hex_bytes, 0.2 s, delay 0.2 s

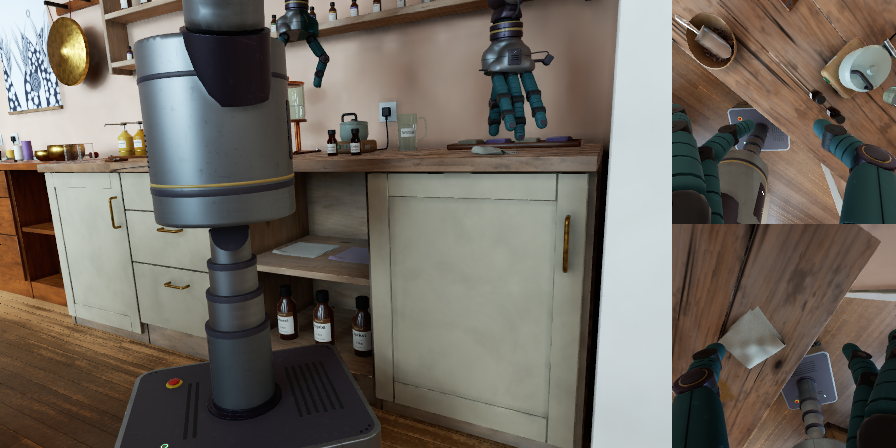R 471 20 1318, 3 100 3, -5 3 -100, 202, tips 0 -119 232, 37 165 206, 0 117 235, -37 164 207. L -124 -184 1744, -4 100 3, 98 3 21, 103, tips 0 67 232, 37 -160 210, 0 -65 234, -37 -164 207. Camera 992, -1 20 98, 100 5 0

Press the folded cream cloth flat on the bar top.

8188827F67FB80990800080080080080080080080080080080080080072DA2B8058097FC8F27C2800800800800800800800800800800800800
